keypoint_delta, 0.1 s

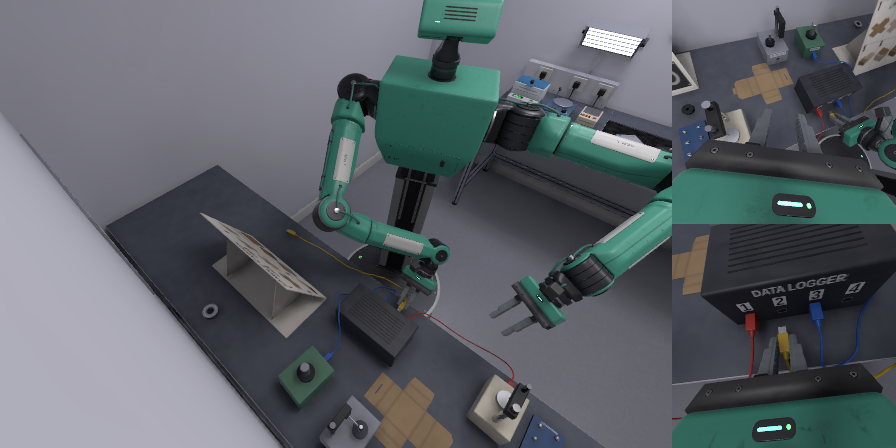R 235 991 509, -46 71 -53, -75 0 66, 15. L 405 738 329, -67 71 -21, -29 0 96, 36. Base. Camera 1879, 0 75 66, 100 -1 0

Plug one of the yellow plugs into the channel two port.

R499499499489501509512501490 L500500500 B500500500
